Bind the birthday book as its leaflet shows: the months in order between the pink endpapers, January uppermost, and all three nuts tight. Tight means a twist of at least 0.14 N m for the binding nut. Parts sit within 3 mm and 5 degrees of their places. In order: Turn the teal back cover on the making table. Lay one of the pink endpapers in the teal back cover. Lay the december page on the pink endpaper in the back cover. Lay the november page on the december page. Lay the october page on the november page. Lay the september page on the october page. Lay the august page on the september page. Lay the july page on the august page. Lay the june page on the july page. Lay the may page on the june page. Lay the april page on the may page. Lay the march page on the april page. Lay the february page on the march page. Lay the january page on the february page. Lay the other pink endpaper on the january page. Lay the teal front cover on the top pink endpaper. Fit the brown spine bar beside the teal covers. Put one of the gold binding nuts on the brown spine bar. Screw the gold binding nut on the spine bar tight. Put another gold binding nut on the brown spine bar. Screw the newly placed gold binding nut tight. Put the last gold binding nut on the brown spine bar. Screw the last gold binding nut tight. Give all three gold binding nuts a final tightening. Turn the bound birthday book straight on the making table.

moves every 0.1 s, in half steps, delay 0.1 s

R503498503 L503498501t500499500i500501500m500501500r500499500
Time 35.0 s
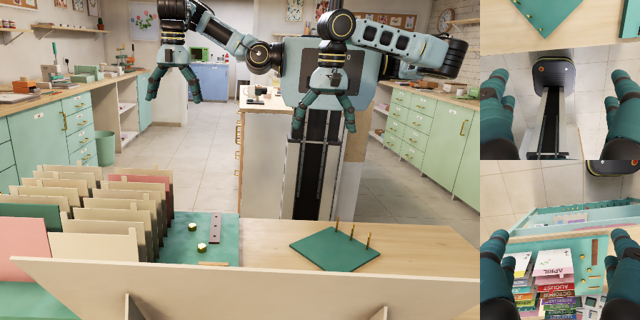C520 R457536474500600500600500492112t519434631i519566631m481566631r481434631e457478551 L552544445500600500400500509112t519566631i519434631m481434631r481566631e626504464

L506506498500496500500t500488500i500512500m500512500r500488500
L511516495500492500500r500488500
L515530489500484500500t500489500i500511500m500511500r500489500
R503498501 L522542483500476500500t500489500i500511500m500511500r500489500
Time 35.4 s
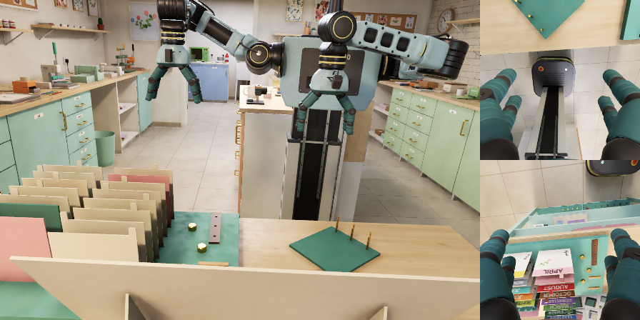C520 R457536474500600500600500492112t519434631i519566631m481566631r481434631e457478551 L553546445500600501400500506095t519555631i519444631m481444631r481556631e626504464

L526556475500470500500t500489500i500511500m500511500r500489500
L530568470500464500500t500489500i500511500m500511500r500489500
L533576465498460501500t500489500i500511500m500511500r500489500
L536580460498458501500t500489500i500511500m500511500r500489500
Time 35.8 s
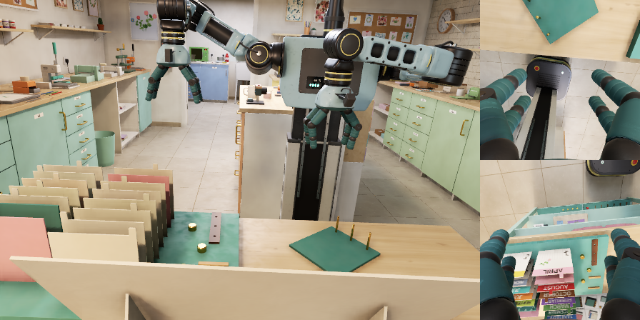C520 R457536474500600500600500492112t519434631i519566631m481566631r481434631e457478551 L557555440500600501401500488070t519542631i519456631m481456631r481544631e629508464

L536580461498456501500t500489500i500511500m500511500r500489500
L539580463500456500500t500488500i500512500m500512500r500488500
L535578466500458500500t500488500i500512500m500512500r500488500
L534576467498460501500t500494500i500512500m500512500r500488500
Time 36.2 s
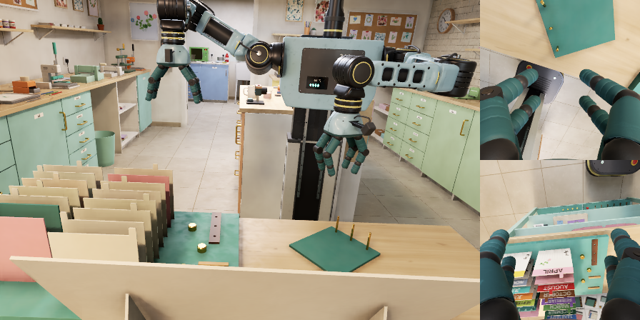C520 R457536474500600500600500492112t519434631i519566631m481566631r481434631e457478551 L563569433500600501407500464042t519528632i519469632m481469632r481531632e633514464

L530568470498464501500t500495499i500506499m500506499r500494499
L527558473498468501500i500503499m500503499r500497499
L523546478498474501500t500493499i500507498m500507498r500493498
L519538481498480501500t500499500i500501500m500501500r500499500
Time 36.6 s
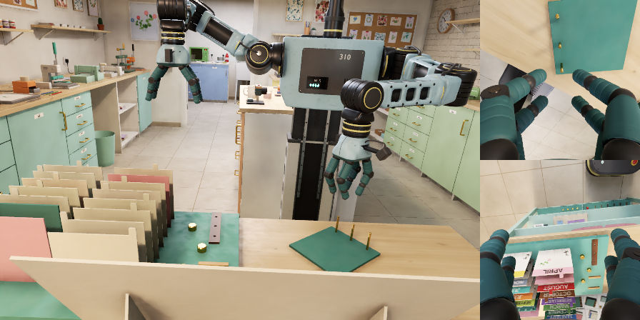C520 R457536474500600500600500492112t519434631i519566631m481566631r481434631e457478551 L567580428500600501416500446028t519521631i519477631m481477631r481523631e635520464

L513526490500486500500t500497499i500507498m500507498r500493498
L509514495500492500500t500503501i500499501m500499501r500501501
hold
hold
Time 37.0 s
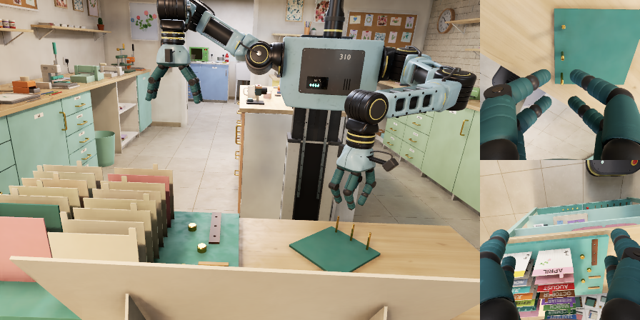C520 R457536474500600500600500492112t519434631i519566631m481566631r481434631e457478551 L569585426500600501421500439022t519520631i519481630m481481630r481519630e636522464

Lt500501500
hold
hold
L503498503
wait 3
L503506501
L502516499
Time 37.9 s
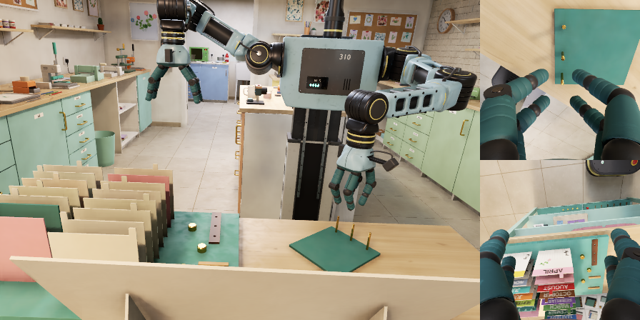C520 R457536474500600500600500492112t519434631i519566631m481566631r481434631e457478551 L569584426500600500421500439026t519521631i519480631m481480631r481520631e636522464

L501530497
L501540496
L501548496
L501552497
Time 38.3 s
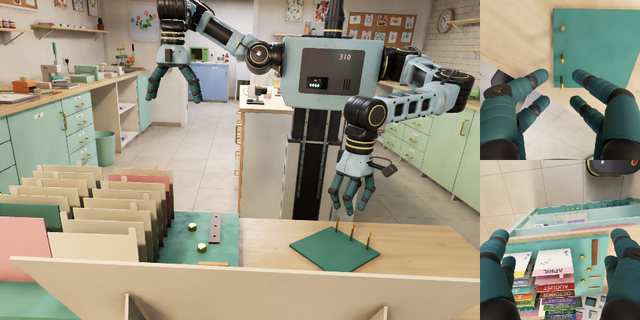C520 R457536474500600500600500492112t519434631i519566631m481566631r481434631e457478551 L569589425500600501421500439026t519521631i519479631m481479631r481521631e635524465

L500550500
L501546502
L501538502
L501530502
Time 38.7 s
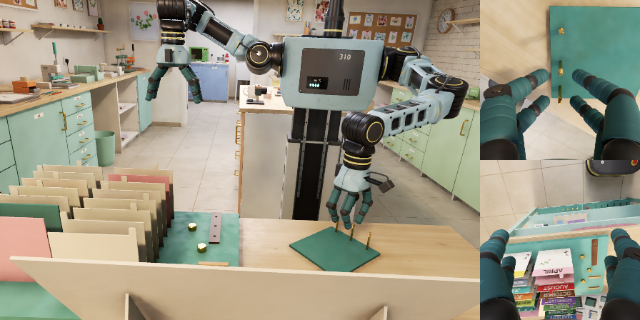C520 R457536474500600500600500492112t519434631i519566631m481566631r481434631e457478551 L569596425500600501421501439026t519521631i519479631m481479631r481521631e633528465

hold
L503508501
hold
hold
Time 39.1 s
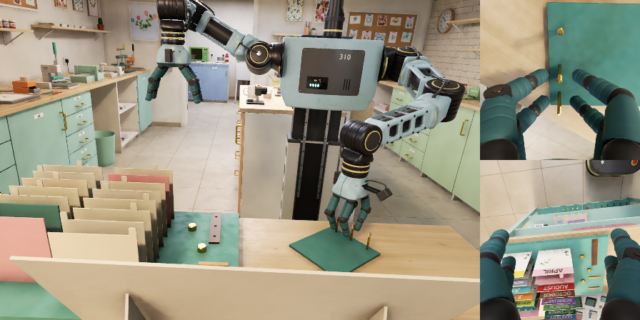C520 R457536474500600500600500492112t519434631i519566631m481566631r481434631e457478551 L569601425500600501421500439026t519521631i519479631m481479631r481521631e632529466

hold
Lt500495500i500505500m500505500r500495500
hold
Lt500495500i500506500m500506500r500494500
Lt500495500i500506500m500506500r500494500
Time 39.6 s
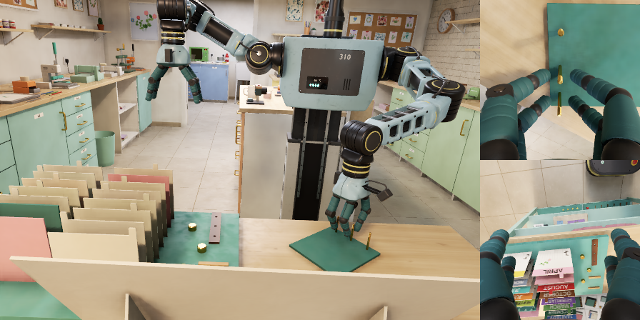C520 R457536474500600500600500492112t519434631i519566631m481566631r481434631e457478551 L569601425500600501421500439021t519519631i519481631m481481631r481519631e632529466

Lt500495500i500506500m500506500r500495500
Lt500495500i500506500m500506500r500494500
Lt500495500i500506500m500506500r500494500
Lt500495500i500506500m500506500r500494500
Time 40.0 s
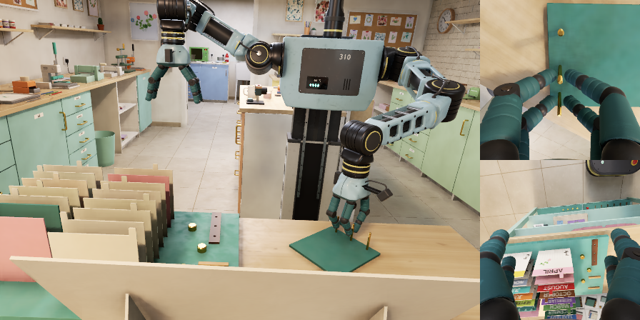C520 R457536474500600500600500492112t519434631i519566631m481566631r481434631e457478551 L569601425500600501421500439007t519512631i519489631m481489631r481511631e632529466

Lt500495500i500501500m500505500r500495500
Lt500497499i500505498m500504498r500497498
Lt500494496i500511494m500509495r500491495
Lt500493496i500514493m500512494r500489494
Lm500510495r500491495
Lm500508496r500492496
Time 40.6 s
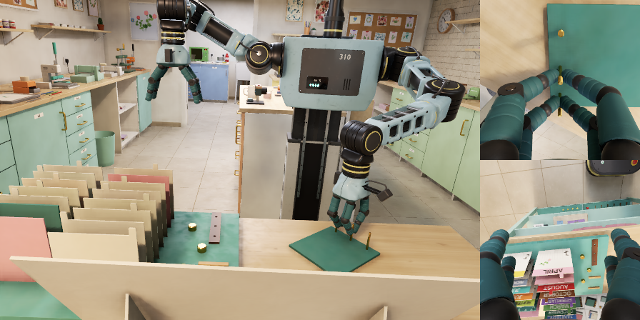C520 R457536474500600500600500492112t519434631i519566631m481566631r481434631e457478551 L569601425500600501421500439000t518508631i519492631m481495630r481505630e632530466

Lm500506497r500493497
L503498501500504500500t500492497
L503498501500508500500
L504498499500512500500
L506498498500514500500
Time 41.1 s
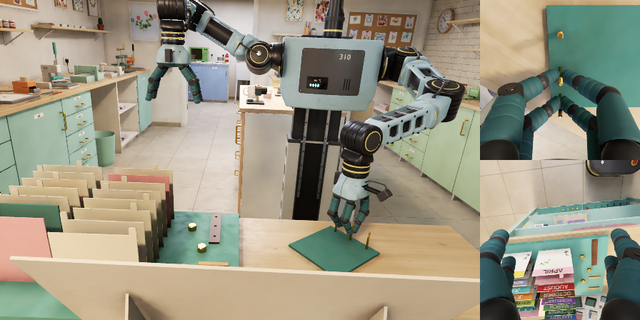C520 R457536474500600500600500492112t519434631i519566631m481566631r481434631e457478551 L569601425500600501420500440000t518508631i519492631m481497630r481504630e632529466

L508498498500512500500
hold
hold
Lm500507496r500492496
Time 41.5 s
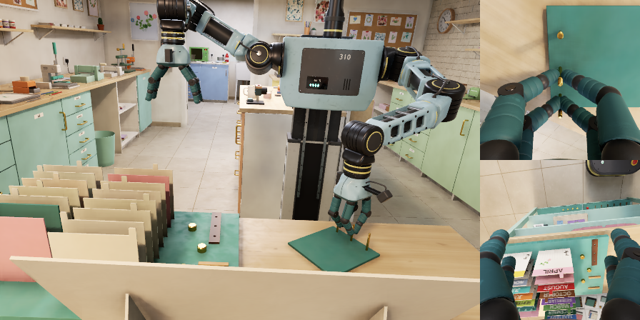C520 R457536474500600500600500492112t519434631i519566631m481566631r481434631e457478551 L570601424500600501416501446000t518508631i519492631m481497630r481504630e632529466

hold
hold
L504498501500506500500
L506498500500512500500
L510498497498518501500
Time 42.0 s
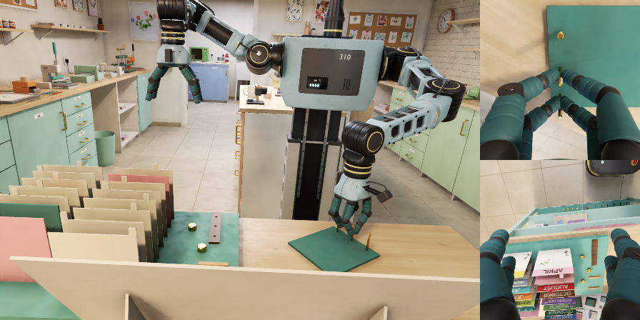C520 R457536474500600500600500492112t519434631i519566631m481566631r481434631e457478551 L570601424500600501415501447000t518508631i519492631m481496629r481504630e632529466

L511498495499522503500
L512498492501526502500
L513498490500532500500
L513498490500534500500
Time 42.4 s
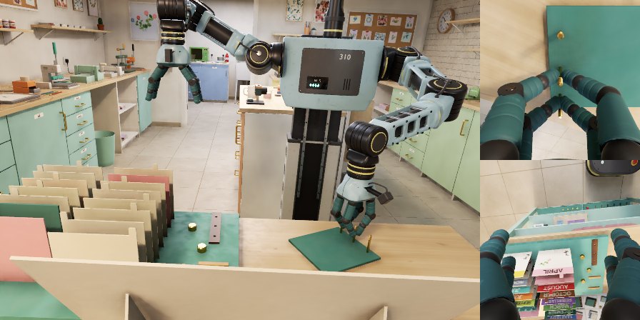C520 R457536474500600500600500492112t519434631i519566631m481566631r481434631e457478551 L571601423500600501409500459000t518508631i519492631m481496629r481504630e633529466

L513500488500536500500
L513500488500536500500
L512500486500536500500
L510498486500536500500
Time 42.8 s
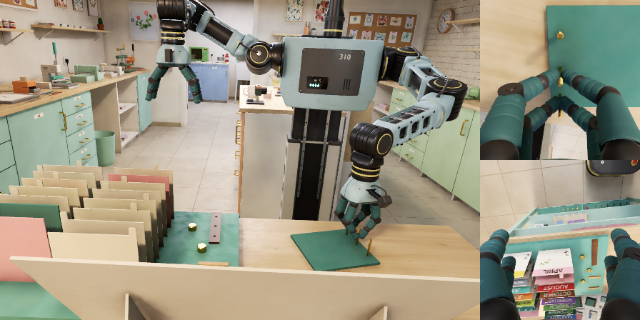C520 R457536474500600500600500492112t519434631i519566631m481566631r481434631e457478551 L573601421500600501403500476000t518508631i519492631m481496629r481504630e633529466

L508498487500536500500
L508498485498536501500
L506498486498536501500
L506498486500536500500
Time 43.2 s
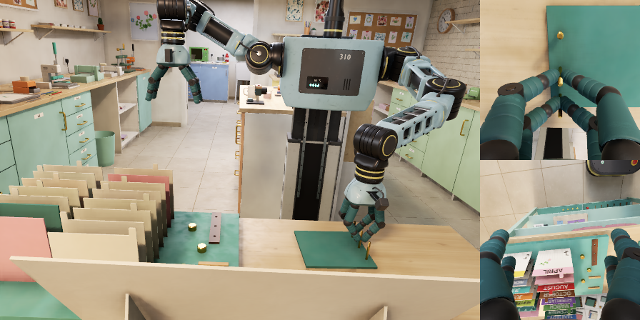C520 R457536474500600500600500492112t519434631i519566631m481566631r481434631e457478551 L574601418500600501400500499000t518508631i519492631m481496629r481504630e632528466

L506498486500536500500
L506498486500536500500
L505498484498536501500i499512494
L503498484498536501500
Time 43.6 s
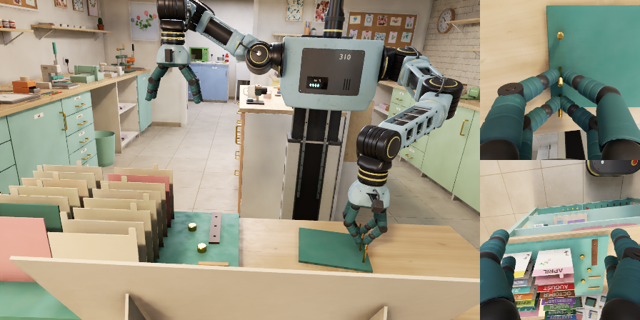C520 R457536474500600500600500492112t519434631i519566631m481566631r481434631e457478551 L575601415500600501402500520000t518508631i519492631m481496629r481504630e630528466

L503498484500536500500
L503496484500534500500
L502496487500532500500
L501496489498528501500i499512494
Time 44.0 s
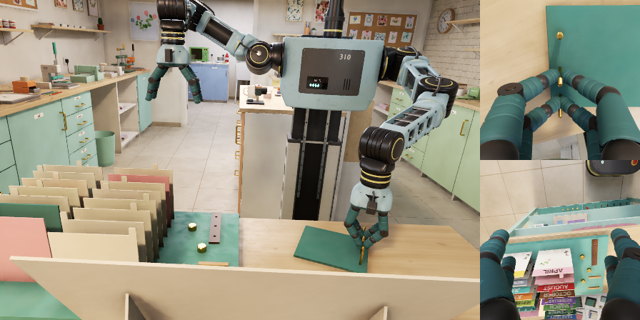C520 R457536474500600500600500492112t519434631i519566631m481566631r481434631e457478551 L575601412500600501408500539000t518508631i519492631m481496629r481504630e627528466

L501498491498524501500i499512494
L501498491500520500500i499512494
L500498494500516500500i499512495
L501498497500510500500i499512495
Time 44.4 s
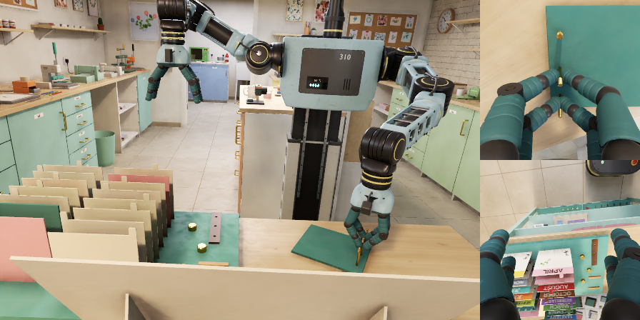C520 R457536474500600500600500492112t519434631i519566631m481566631r481434631e457478551 L575601410500600501414500551000t518508631i519492631m481496629r481504630e625528466

Li499512495
Li499513494
Lt501493497i499513494
Li498513494
Li498513494
Lt500497498i499506497m500504498r500496498
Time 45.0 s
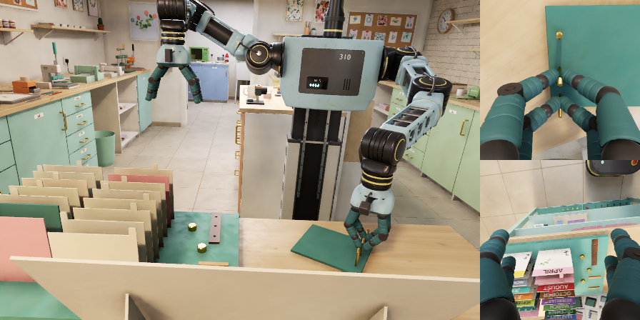C520 R457536474500600500600500492112t519434631i519566631m481566631r481434631e457478551 L575601410501600500416500554000t519508631i519492631m481496629r481504630e624528466

Lt499500500i500499500m500501500r500499500
Lt500502500i500498500m500498500r500502500
Lt500504500i500496500m500496500r500504500
Lt500511500i500490500m500489500r500512500
Lt500515500i500484500m500482501r500518501
Li500487500m500484501r500516501
Lm500489501
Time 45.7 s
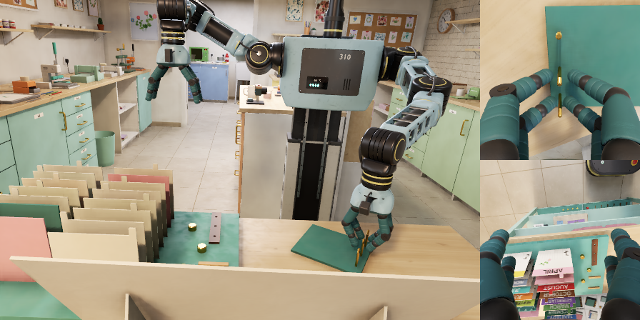C520 R457536474500600500600500492112t519434631i519566631m481566631r481434631e457478551 L575601410501600500416500554021t518519631i519482632m481486630r481515631e624528466

hold
Li500499500
hold
Lm500499500
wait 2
R503496503 L503496503
R503484503e499488498 L503484503e496488501
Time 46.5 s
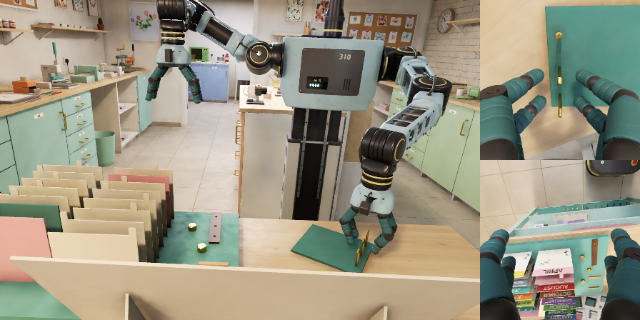C520 R457536474500600500600500492112t519434631i519566631m481566631r481434631e457478551 L575601410501600500416500554035t518525631i519474631m481475631r481525631e624528466

R503468503e499470496 L503468501e496472501
R503450503e499454496 L503452501e496454501
R503438503e501446496 L501438504e498444501
R503434503e501444496 L501434504e500442500
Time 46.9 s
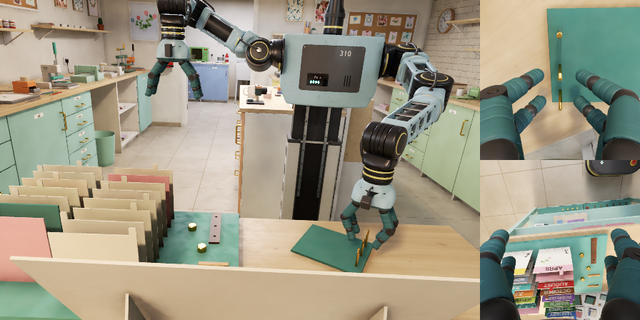C520 R457532474500600500600500492112t519434631i519566631m481566631r481434631e457474551 L575597409501600500416500554035t518525631i519474631m481475631r481525631e624524466

R501438502e499446496 L503438503e500444500
R501444502e499448496 L503444503e496446501
R501448502e499448496 L503446501e494448502
R503446503e499448496 L503444501e496448501
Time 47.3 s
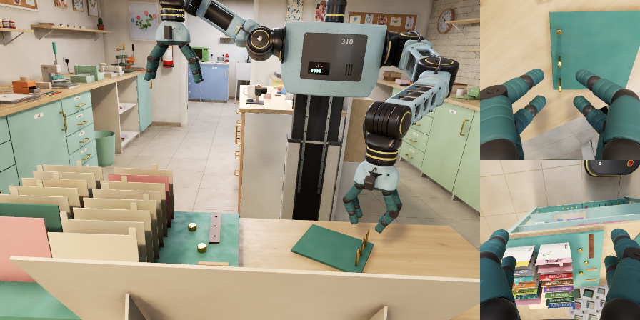C520 R457522474500600500600500492112t519434631i519566631m481566631r481434631e457465551 L575587410500600500416500554035t518525631i519474631m481475631r481525631e625515466

R503448503e499448496 L503446503e496448501
R503446503e499448496 L503446503e496448501
R503446503e499448496 L503448503e494448502
R503450503e499448496 L503452503e492450502
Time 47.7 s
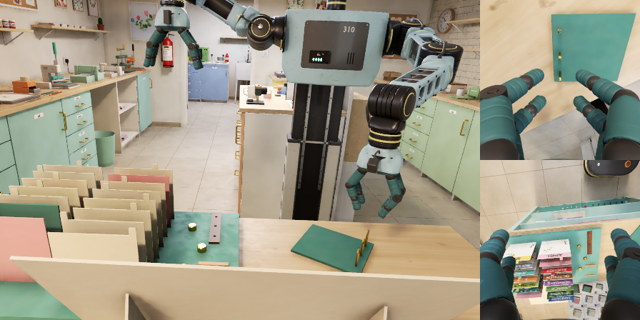C520 R457513474500600500600500492112t519434631i519566631m481566631r481434631e457456551 L575578410501600500416500554035t518525631i519474631m481475631r481525631e625506466

R503460501e497454497 L503462503e490456503
L503476503
hold
R503496503
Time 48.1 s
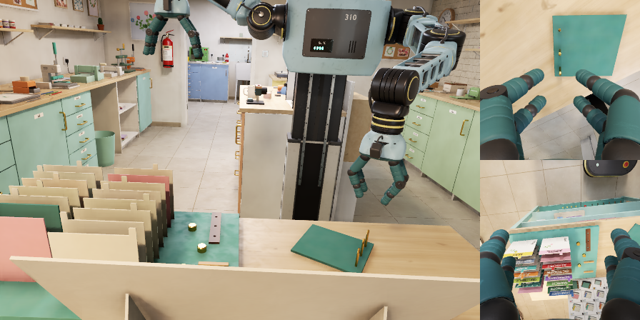C520 R457506474500600500600500492112t519434631i519566631m481566631r481434631e457449551 L575571410500600500416500554035t518525631i519474631m481475631r481525631e624498466

hold
hold
hold
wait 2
L505498503 B501499500
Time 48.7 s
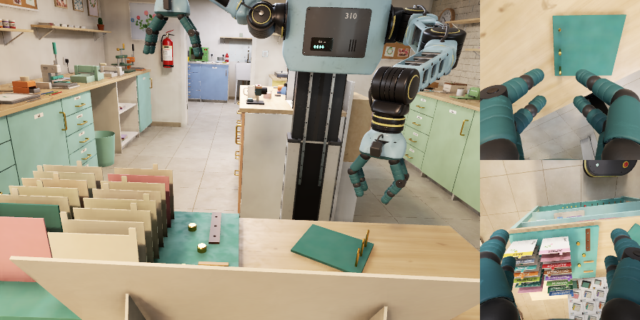C520 R457506474500600500600500492112t519434631i519566631m481566631r481434631e457448551 L575571410501600500416500554035t518525631i519474631m481475631r481525631e624498466

L506498505 B501498500
L508500504 B501497501
L508498506 B501497501
L511498507 B502496501
